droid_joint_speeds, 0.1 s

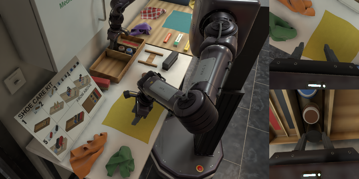R joints 76 45 -109 71 -52 -8 135, 560 -333 834, 17 -6 -98, 31 95 0, 43. L joints 76 75 -115 130 -45 -43 -44, 353 264 894, 34 4 -94, 10 -99 0, 59. Torso joints 821. Base. Camera 280 893 1781, 8 -67 -74, -99 -11 0

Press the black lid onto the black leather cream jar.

[0.00, 0.02, 0.00, 0.03, 0.00, -0.02, 0.01, 0.47, 0.00, 0.02, -0.01, 0.01, 0.02, -0.01, -0.02, 0.46, 0.001, 0.001, 0.001, 0.01]
